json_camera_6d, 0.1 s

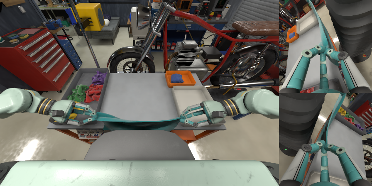R 197 112 423, -82 35 45, 0 -79 61, 0, tips 0 -10 148, -5 4 143, -8 0 147. L -210 110 425, 82 35 46, 0 79 -62, 4, tips 0 6 147, 11 0 147, -3 -11 145. Base. Head 0 52. Camera 1532, 0 -61 -79
{"right": {"position": [0.197, 0.112, 0.423], "rotation": [-0.574, -0.503, -0.646, 0.002, -0.790, 0.613], "gripper": 0.000, "thumb": [0.000, -0.010, 0.148], "index": [-0.005, 0.004, 0.143], "middle": [-0.008, 0.000, 0.147]}, "left": {"position": [-0.210, 0.110, 0.425], "rotation": [0.576, -0.505, -0.643, 0.003, 0.788, -0.616], "gripper": 0.004, "thumb": [0.000, 0.006, 0.147], "index": [0.011, 0.000, 0.147], "middle": [-0.003, -0.011, 0.145]}, "base": [0.000, 0.000, 0.000], "head": [-0.002, 0.907]}

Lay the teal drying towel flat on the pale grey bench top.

{"right": {"position": [0.197, 0.112, 0.423], "rotation": [-0.574, -0.504, -0.646, 0.002, -0.789, 0.614], "gripper": 0.048, "thumb": [0.000, 0.025, 0.123], "index": [-0.031, -0.018, 0.112], "middle": [0.031, -0.018, 0.109]}, "left": {"position": [-0.210, 0.110, 0.425], "rotation": [0.576, -0.505, -0.643, 0.003, 0.788, -0.616], "gripper": 0.024, "thumb": [0.000, -0.017, 0.133], "index": [-0.018, 0.011, 0.126], "middle": [0.018, 0.011, 0.125]}, "base": [0.000, 0.000, -0.001], "head": [-0.002, 0.907]}
